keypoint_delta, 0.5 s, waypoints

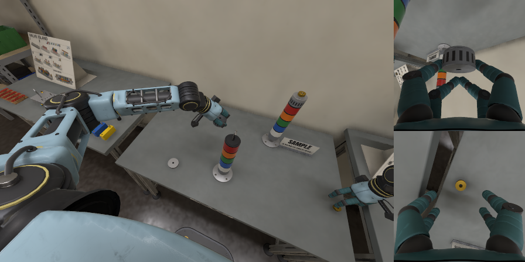R 601 637 159, 1 100 0, -100 1 -6, 80, tips 19 -48 131, 19 48 131, -19 48 131, -19 -48 131. L 106 442 438, 60 72 35, -51 0 86, 48, tips 19 31 131, 19 -33 131, -19 -5 130, -19 5 130. Base. Camera 711, 0 78 63, 100 0 0

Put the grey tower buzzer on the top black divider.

R500500500496500500505500500t500500500i500499499m500500500r500500500 L504386465523501473497500493t500487497i500521495m500517491r500482490 B500500500
